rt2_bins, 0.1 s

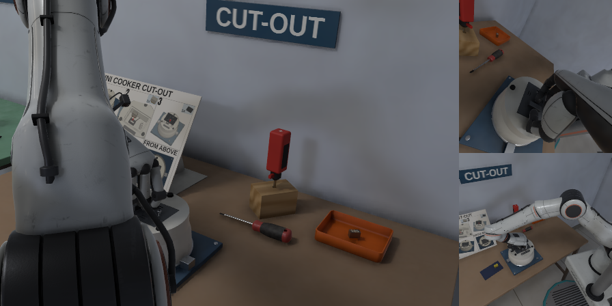R 373 447 108, 2 -7 -100, 19 -98 7, 10, tips 24 44 154, 25 88 157, 9 63 96, -15 60 85, -31 58 78. Base. Camera -40 -254 590, 64 66 -39, 73 -68 5

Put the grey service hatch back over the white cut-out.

0 128 128 129 128 128 128 231 128 128 128 128 128 128 128 127 130 128 128 128 128 128 130 128 128 128
